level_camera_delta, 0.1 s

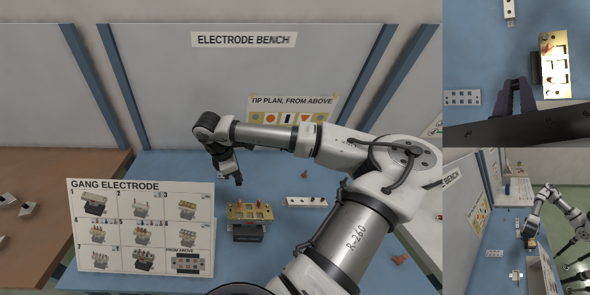R 59 430 379, 42 91 7, 12 2 -99, 12. Base. Camera 628, 0 63 78, 100 0 0

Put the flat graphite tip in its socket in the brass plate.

R514493455499512500489 B500500500
